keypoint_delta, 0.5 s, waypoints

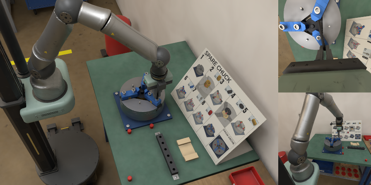R 91 981 786, 0 100 0, 92 0 38, 8. Base. Camera 1140, 1 78 63, 100 -1 0

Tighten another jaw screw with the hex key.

R500498499508500501490500500 B500500500
